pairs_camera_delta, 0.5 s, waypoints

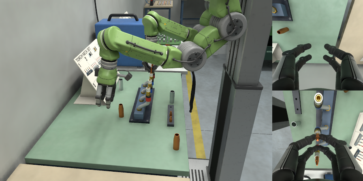R 83 -117 1260, 3 89 45, -100 -2 9, 6, tips 18 -10 146, 18 11 146, -18 7 146, -18 -3 146. L -122 42 927, -14 87 47, -14 45 -88, 34, tips 18 25 147, 18 -25 146, -18 -25 146, -18 25 146. Base. Camera 652, -3 -89 -45

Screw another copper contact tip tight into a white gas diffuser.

R: position x=+7 y=+1 z=-2 rotation rx=+0.7 ry=+20.9 rz=+10.6 grip=-6 thumb thumb_x=+1 thumb_y=+17 thumb_z=-9 index index_x=-1 index_y=-23 index_z=-12 middle middle_x=+0 middle_y=-23 middle_z=-13 ring ring_x=+0 ring_y=+24 ring_z=-13 | L: position x=+0 y=+0 z=+0 rotation rx=-0.1 ry=+0.0 rz=+0.0 thumb thumb_x=+0 thumb_y=+0 thumb_z=+0 index index_x=+0 index_y=+0 index_z=+0 middle middle_x=+0 middle_y=+1 middle_z=+0 ring ring_x=+0 ring_y=-1 ring_z=+0 | base forward=+0 left=+0 turn_left=+0.0
